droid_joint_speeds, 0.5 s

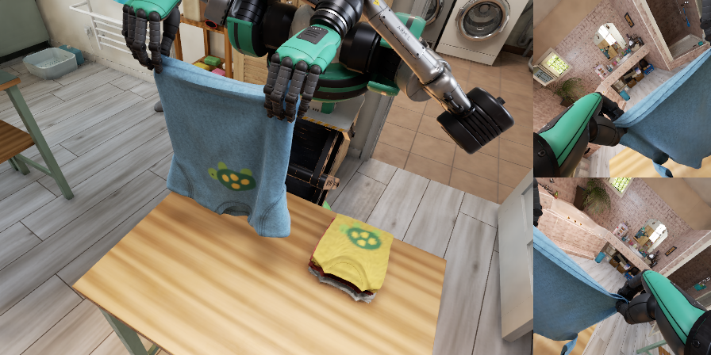R joints 145 59 -104 119 80 -69 57, 499 -156 464, 31 4 -95, 94 13 31, 0, tips 16 45 122, 22 57 126, 4 55 124, -12 50 122, -28 52 109. L joints 96 40 -51 118 56 -98 55, 499 88 453, 31 -5 -95, -94 13 -31, 0, tips 17 -48 121, 20 -60 126, 4 -56 124, -13 -53 122, -27 -55 110. Torso joints 245. Base. Camera 922 263 745, -65 -29 -70, -46 89 6

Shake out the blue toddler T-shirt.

[0.01, 0.05, 0.04, 0.04, 0.21, -0.12, -0.11, 1.00, 0.000, 0.000, 0.000, 0.000, 0.000, 0.000, 0.000, 0.000, 0.000, 0.000, 0.000, 0.000, 0.000, 0.000, 0.000, 0.01, -0.02, 0.04, 0.04, 0.17, -0.15, 0.03, 1.00, 0.000, 0.000, 0.000, 0.000, 0.000, 0.000, 0.000, 0.000, 0.000, 0.000, 0.000, 0.000, 0.000, 0.000, 0.000, 0.000, 0.000, 0.000, 0.000]
